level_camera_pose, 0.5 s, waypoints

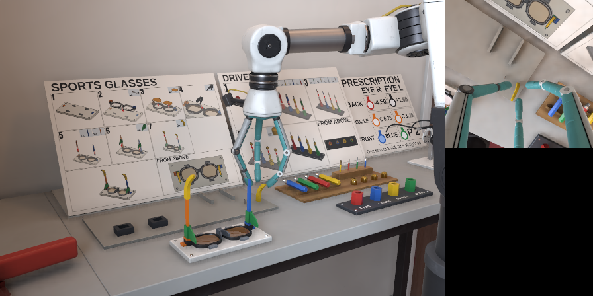R 81 314 966, -2 100 4, 85 -1 53, 34, tips 0 -24 199, 20 11 200, -20 12 199. Camera 369, 0 24 97, 100 0 0
R520579492498600504585499553034t500500500i500500500m500500500

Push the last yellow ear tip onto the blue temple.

R520584492498600504585499553018t500504501i496497500m505497500
